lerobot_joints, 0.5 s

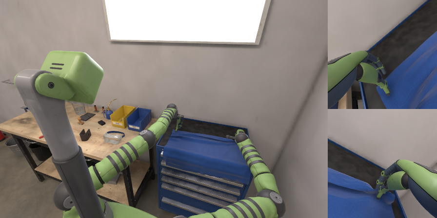R joints 57 79 86 76 -135 43 44, 868 -489 988, 42 -7 -90, 89 -15 43, 0, tips 14 26 147, 26 40 142, 5 42 144. L joints -35 91 -92 36 -100 -58 166, 869 -17 992, -8 2 -100, -98 19 8, 42, tips 15 -12 147, 23 -69 144, 6 -69 144. Torso joints 523. Camera -174 -262 1761, 83 29 -48, 33 -94 -1
{"right_j1.pos": 56.6, "right_j2.pos": 78.8, "right_j3.pos": 85.9, "right_j4.pos": 75.9, "right_j5.pos": -135.1, "right_j6.pos": 42.6, "right_j7.pos": 43.6, "right_grip.pos": 0, "right_thumb_x.pos": 14.0, "right_thumb_y.pos": 25.8, "right_thumb_z.pos": 146.9, "right_index_x.pos": 25.6, "right_index_y.pos": 39.5, "right_index_z.pos": 142.3, "right_middle_x.pos": 4.8, "right_middle_y.pos": 41.5, "right_middle_z.pos": 144.0, "left_j1.pos": -35.0, "left_j2.pos": 91.1, "left_j3.pos": -91.9, "left_j4.pos": 35.6, "left_j5.pos": -100.4, "left_j6.pos": -58.0, "left_j7.pos": 166.0, "left_grip.pos": 36, "left_thumb_x.pos": 14.8, "left_thumb_y.pos": -12.1, "left_thumb_z.pos": 146.5, "left_index_x.pos": 23.0, "left_index_y.pos": -69.4, "left_index_z.pos": 144.2, "left_middle_x.pos": 6.5, "left_middle_y.pos": -69.5, "left_middle_z.pos": 143.8, "t1.pos": 522.6}

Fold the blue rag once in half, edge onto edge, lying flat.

{"right_j1.pos": 56.5, "right_j2.pos": 78.8, "right_j3.pos": 85.9, "right_j4.pos": 75.8, "right_j5.pos": -135.2, "right_j6.pos": 42.5, "right_j7.pos": 43.5, "right_grip.pos": 0, "right_thumb_x.pos": 16.8, "right_thumb_y.pos": 57.5, "right_thumb_z.pos": 143.5, "right_index_x.pos": 18.9, "right_index_y.pos": 27.8, "right_index_z.pos": 135.9, "right_middle_x.pos": 5.4, "right_middle_y.pos": 30.8, "right_middle_z.pos": 137.7, "left_j1.pos": -35.7, "left_j2.pos": 92.4, "left_j3.pos": -91.0, "left_j4.pos": 37.9, "left_j5.pos": -99.5, "left_j6.pos": -56.0, "left_j7.pos": 164.5, "left_grip.pos": 38, "left_thumb_x.pos": 15.3, "left_thumb_y.pos": -11.1, "left_thumb_z.pos": 146.5, "left_index_x.pos": 23.0, "left_index_y.pos": -70.9, "left_index_z.pos": 144.2, "left_middle_x.pos": 6.5, "left_middle_y.pos": -71.0, "left_middle_z.pos": 143.8, "t1.pos": 522.5}
